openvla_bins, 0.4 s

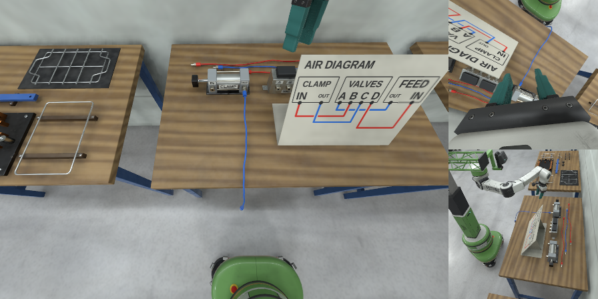R 160 -235 347, 1 59 81, -76 52 -38, 48. Base. Head 0 69. Camera 1432, 0 -36 -93

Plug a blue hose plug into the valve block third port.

128 128 128 128 128 128 121 128 128 128 128 128
